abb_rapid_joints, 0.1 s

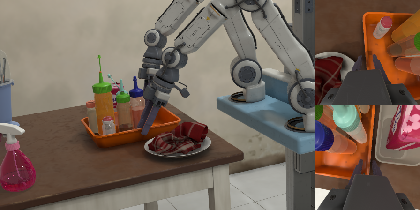R joints 23 8 127 28 35 -44, 640 -266 798, 30 17 -94, 0 -98 -18, 28. L joints -31 20 113 -18 20 50, 719 -50 797, 45 -15 -88, 1 -99 17, 32. Torso joints 490. Camera 1149 1455 1316, -29 -92 -28, -94 33 -8
T_ROB_R: MoveAbsJ [23.0,8.2,127.3,28.3,35.1,-43.7], vmax, fine, tool0;
T_ROB_R: g_MoveTo 28.3;
T_ROB_L: MoveAbsJ [-31.2,20.4,113.0,-18.4,19.6,49.8], vmax, fine, tool0;
T_ROB_L: g_MoveTo 31.6;
Set_torso [489.6];

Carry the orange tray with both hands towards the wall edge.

T_ROB_R: MoveAbsJ [22.0,11.1,128.1,30.9,31.5,-45.9], vmax, fine, tool0;
T_ROB_L: MoveAbsJ [-30.8,23.6,112.1,-20.4,17.3,51.6], vmax, fine, tool0;
